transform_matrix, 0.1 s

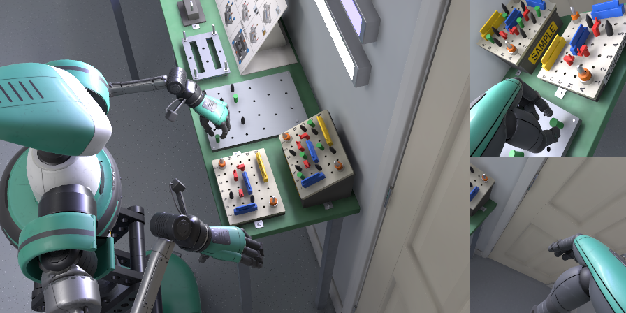R 350 -225 341, 0 0 -100, 100 0 0, 96, tips 15 -12 123, 21 106 124, 4 106 125, -13 107 122, -28 104 102. L 368 307 37, 3 -2 -100, -89 45 -3, 9, tips 15 -30 125, 16 -64 126, 6 -44 74, -10 -40 66, -21 -39 59. Base. Camera 336 -831 1652, 4 55 -84, 99 -14 -4
right matrix: 0.000 1.000 0.001 0.350 1.000 0.000 -0.001 -0.225 -0.001 0.001 -1.000 0.341; gripper: 0.096; thumb: 0.015 -0.012 0.123; index: 0.021 0.106 0.124; middle: 0.004 0.106 0.125; ring: -0.013 0.107 0.122; little: -0.028 0.104 0.102
left matrix: -0.445 -0.895 0.028 0.368 -0.895 0.445 -0.016 0.307 0.002 -0.033 -0.999 0.037; gripper: 0.009; thumb: 0.015 -0.030 0.125; index: 0.016 -0.064 0.126; middle: 0.006 -0.044 0.074; ring: -0.010 -0.040 0.066; little: -0.021 -0.039 0.059
base: 0.000 0.000 0.000

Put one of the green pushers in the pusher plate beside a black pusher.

right matrix: 0.000 1.000 0.001 0.350 1.000 0.000 0.000 -0.225 0.000 0.001 -1.000 0.340
left matrix: -0.445 -0.895 0.030 0.368 -0.895 0.445 -0.015 0.307 0.000 -0.034 -0.999 0.031; gripper: 0.001; thumb: 0.015 -0.035 0.125; index: 0.016 -0.056 0.126
